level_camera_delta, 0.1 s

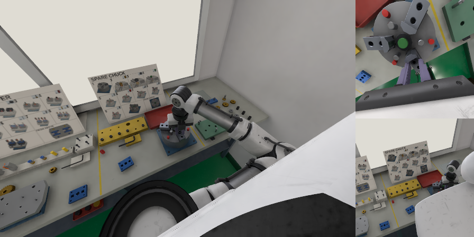R 11 499 348, 0 100 0, 99 0 14, 21. Base. Head -26 49. Camera 1475, 0 75 66, 100 0 0

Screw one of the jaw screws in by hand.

R501500500500480500500 B500500500
